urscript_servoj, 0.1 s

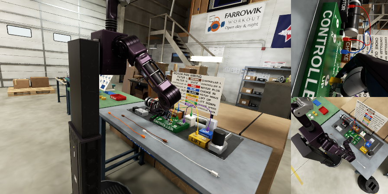R joints 25 46 -81 101 -38 -53 45, 445 -177 63, 59 -47 -66, 68 73 8, 2, tips 12 30 104, 13 50 105, 5 38 53, -8 36 47, -19 35 43. Torso joints 882. Base. Camera -326 -779 463, 63 74 -24, 77 -63 8
servoj([0.4318, 0.8039, -1.4107, 1.7561, -0.6610, -0.9223, 0.7914])
rq_move(249)
set_thumb([0.012, 0.030, 0.104])
set_index([0.013, 0.050, 0.105])
set_middle([0.005, 0.038, 0.053])
set_ring([-0.008, 0.036, 0.047])
set_little([-0.019, 0.035, 0.043])
set_torso([0.882])
set_base([0.000, 0.000, 0.0000])

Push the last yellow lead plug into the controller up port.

servoj([0.4322, 0.8034, -1.4115, 1.7512, -0.6590, -0.9184, 0.7927])
rq_move(255)
set_thumb([0.016, 0.047, 0.098])
set_index([0.016, 0.032, 0.098])
set_middle([0.005, 0.038, 0.052])
set_ring([-0.009, 0.037, 0.047])
set_base([0.000, 0.000, -0.0002])
